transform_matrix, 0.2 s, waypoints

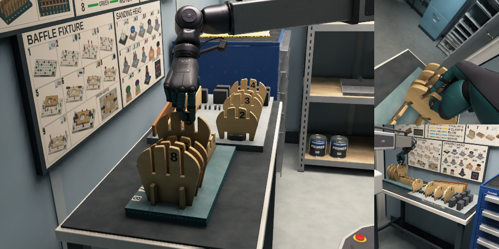R 767 317 194, 0 -3 -100, 2 100 -3, 4, tips 13 37 122, 23 57 121, 1 54 122, -8 28 64, -17 31 57. Base. Camera 625 1204 518, 16 -92 -36, -99 -15 -4
matrix: -1.000 0.020 0.001 0.767 0.020 0.999 -0.030 0.317 -0.002 -0.030 -1.000 0.194; gripper: 0.004; thumb: 0.013 0.037 0.122; index: 0.023 0.057 0.121; middle: 0.001 0.054 0.122; ring: -0.008 0.028 0.064; little: -0.017 0.031 0.057
base: 0.000 0.000 0.000

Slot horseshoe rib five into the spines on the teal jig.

matrix: -1.000 0.002 -0.008 0.767 0.002 0.999 -0.048 0.318 0.008 -0.048 -0.999 0.192; gripper: 0.000; thumb: 0.010 0.056 0.113; index: 0.022 0.050 0.119; middle: 0.005 0.041 0.114; ring: -0.008 0.029 0.063; little: -0.016 0.031 0.057
